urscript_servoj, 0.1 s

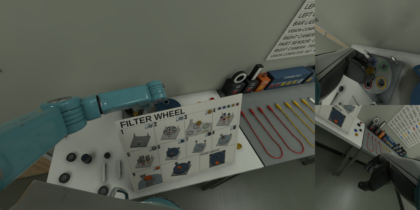R joints -52 10 55 128 70 -60 -38, 142 -466 86, 0 0 -100, 100 0 0, 44, tips 15 17 124, 24 76 126, 7 77 125. L joints 58 16 -76 75 31 -112 138, 486 187 49, 0 0 -100, -9 -100 0, 23, tips 15 -28 124, 24 -65 126, 7 -66 125. Torso joints 368. Base. Head 10 52. Camera 122 13 617, 60 11 -79, 18 -98 0
servoj([-0.9143, 0.1704, 0.9683, 2.2402, 1.2193, -1.0514, -0.6599]) # right
rq_move(138) # right
set_thumb([0.015, 0.017, 0.124]) # right
set_index([0.024, 0.076, 0.126]) # right
set_middle([0.007, 0.077, 0.125]) # right
servoj([1.0078, 0.2876, -1.3300, 1.3141, 0.5497, -1.9537, 2.4139]) # left
rq_move(194) # left
set_thumb([0.015, -0.028, 0.124]) # left
set_index([0.024, -0.065, 0.126]) # left
set_middle([0.007, -0.066, 0.125]) # left
set_torso([0.368])
set_base([0.000, 0.000, 0.0000])
set_head([0.1806, 0.9093])

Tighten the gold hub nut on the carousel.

servoj([-0.9143, 0.1701, 0.9680, 2.2415, 1.2182, -1.0516, -0.6589]) # right
rq_move(137) # right
set_thumb([0.015, 0.018, 0.124]) # right
servoj([1.0141, 0.3559, -1.3904, 1.4359, 0.5091, -1.8815, 2.2856]) # left
rq_move(243) # left
set_thumb([0.015, -0.029, 0.124]) # left
set_index([0.024, -0.059, 0.126]) # left
set_middle([0.007, -0.061, 0.125]) # left
